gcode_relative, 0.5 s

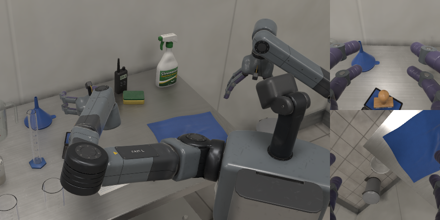R 526 95 293, 0 0 -100, 0 100 0, 151, tips 22 -87 176, 22 87 176, -22 87 176, -22 -87 176. L 403 726 229, 67 68 -31, 71 -70 0, 77, tips 22 48 176, 22 -48 176, -22 -49 176, -22 49 176. Camera -986 135 1332, 78 14 -61, 23 -97 7

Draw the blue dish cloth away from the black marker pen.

T1 G91 G1 X-16.9 Y34.9 Z-23.1 A-0.2 B0.0 C5.5 S116.8
T1 M100 (thumb) 0.0 15.9 0.2
T1 M100 (index) 0.0 -22.2 0.3
T1 M100 (middle) 0.0 -22.2 0.3
T1 M100 (ring) 0.0 22.1 0.3
T2 G91 G1 X32.7 Y-36.4 Z-5.1 A-7.6 B8.2 C-2.2 S33.7
T2 M100 (thumb) 0.0 -22.5 0.1
T2 M100 (index) 0.0 21.6 0.1
T2 M100 (middle) 0.0 23.7 0.1
T2 M100 (ring) 0.0 -22.3 0.1
